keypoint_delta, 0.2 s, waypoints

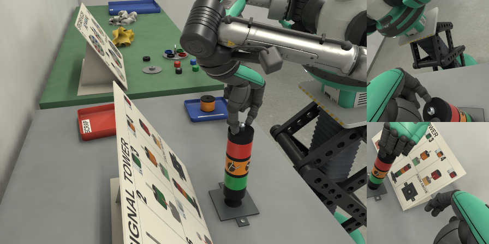R 100 251 715, 0 100 0, -67 0 -74, 75, tips 15 2 125, 24 92 126, 6 92 125, -10 40 66, -21 39 59. L 110 304 485, -1 100 0, -71 -1 -70, 16, tips 15 -26 124, 15 -69 126, 6 -44 75, -10 -41 66, -22 -39 59. Base. Camera 518, 0 53 85, 100 1 0

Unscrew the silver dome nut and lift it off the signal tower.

R500500500502500503496500496t500500500i500500500m500500500r500500499l500500500 L499500499505499505497499498t500496500i500501500r500500500l500500501 B500500500
